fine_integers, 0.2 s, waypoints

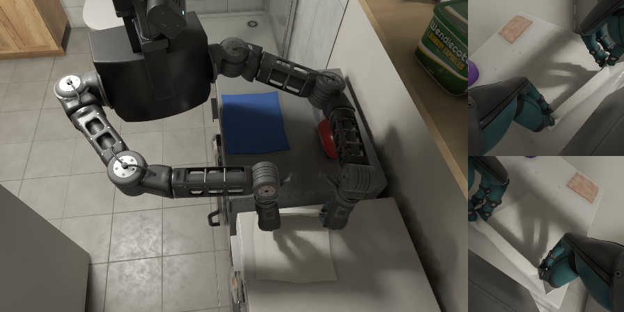R 510 201 915, -40 14 -90, 89 -15 -42, 0, tips 16 41 123, 22 54 127, 4 53 124, -12 47 122. L 567 363 921, -40 14 -91, -77 48 41, 0, tips 18 -37 125, 22 -51 126, 8 -49 124, -12 -47 122. Base. Camera 836 -49 1873, -50 20 -84, 35 94 1
50965,20054,91497,-21097,-17528,3138,0,1554,4100,12318,2221,5368,12667,430,5323,12440,-1240,4722,12179,56716,36307,92130,13948,-24483,-4716,0,1753,-3670,12472,2234,-5117,12597,782,-4929,12425,-1243,-4673,12190,0,0,0

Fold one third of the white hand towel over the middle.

54912,18575,88954,-19638,-16341,4258,0,2113,8031,9876,1738,2241,10951,485,4268,11898,-1239,4742,12173,60712,34767,89621,13126,-23093,-6643,0,2170,-8185,9739,1715,-2227,10994,516,-3928,11800,-1243,-4748,12189,-31,6,4
